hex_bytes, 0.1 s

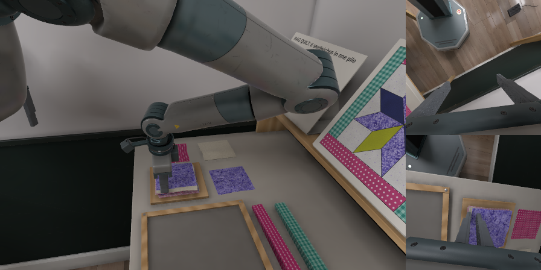R -112 552 625, -3 98 20, -16 -20 97, 14. L -604 405 767, 0 100 0, -99 0 15, 128. Base. Camera 598, 1 51 86, 100 -1 0

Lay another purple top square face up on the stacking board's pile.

7FF7FB7FE7F57F17FCE45800800800800800800000800800800
